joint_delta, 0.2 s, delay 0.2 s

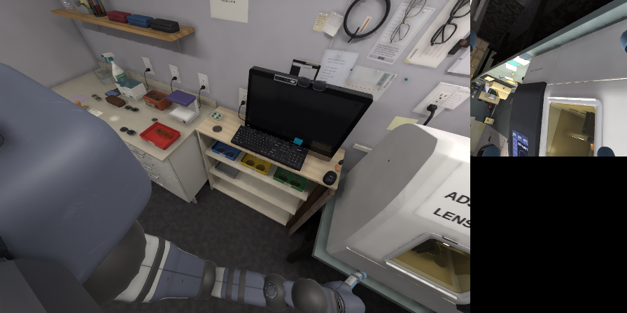R joints -24 8 112 1 -71 -69, 478 206 184, 69 30 -66, -14 95 28, 150, tips 0 -86 147, 86 0 147, 0 86 147, -86 0 147. Torso joints 630. Base. Head 122 52. Camera 160 64 813, -33 53 -78, 85 53 0

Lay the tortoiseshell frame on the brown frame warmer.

R500500500501501500500t500500500i500500500m500499500r500500500 B374535498 E499500
